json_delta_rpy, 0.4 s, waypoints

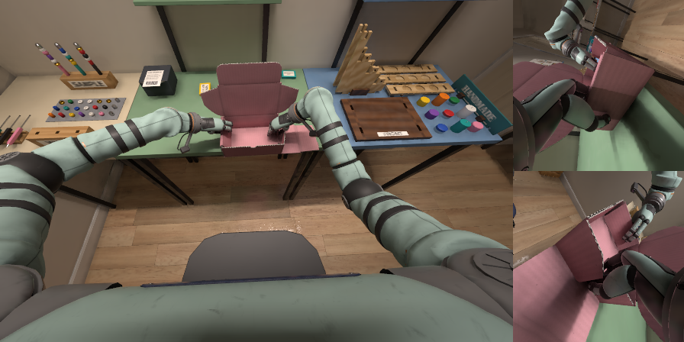R 554 -106 19, 27 -3 -96, -1 100 -4, 12, tips 14 34 103, 16 73 108, 5 44 107. L 555 98 39, 45 -20 -87, -6 96 -26, 19, tips 13 -27 103, 17 -60 105, 4 -58 105. Base. Camera 127 -3 545, 45 -3 -89, -4 -100 1

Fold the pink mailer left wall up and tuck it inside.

{"right": {"position": {"x": 1.1, "y": -0.6, "z": -3.3}, "rotation": {"roll": -0.2, "pitch": 0.2, "yaw": -0.2}, "grip": 0.00, "thumb": {"thumb_x": 0.0, "thumb_y": 10.1, "thumb_z": -4.1}, "index": {"index_x": 0.5, "index_y": 0.6, "index_z": 0.0}, "middle": {"middle_x": -0.4, "middle_y": -9.8, "middle_z": -4.7}}, "left": {"position": {"x": 1.7, "y": 1.4, "z": -8.5}, "rotation": {"roll": -0.4, "pitch": 0.1, "yaw": 1.2}, "grip": 0.01, "thumb": {"thumb_x": 1.1, "thumb_y": -13.3, "thumb_z": -4.1}, "index": {"index_x": 0.1, "index_y": 9.4, "index_z": -1.5}, "middle": {"middle_x": 0.0, "middle_y": 12.7, "middle_z": -3.5}}, "base": {"forward": 0.0, "left": -0.2, "turn_left": 0.0}}
